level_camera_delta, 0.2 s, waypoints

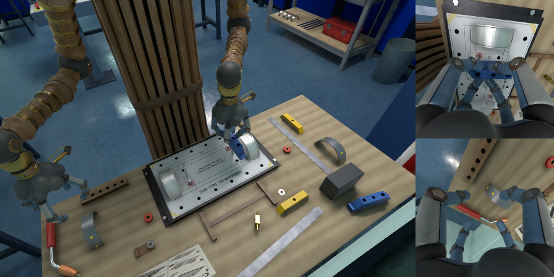R -516 660 335, 0 100 0, 32 0 -95, 95, tips 0 -57 179, 57 0 178, 1 58 178, -57 0 179. L 48 680 614, 3 100 0, 98 -3 -19, 27, tips 0 25 176, 23 6 176, -4 -22 176, -21 -8 175. Base. Camera 813, -5 75 66, 100 6 0

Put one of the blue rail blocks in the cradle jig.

R500500500500500500499i500500500m500500500r500500500 L500504500500500500485t500484491i480488489m506520489r523512486 B500500500
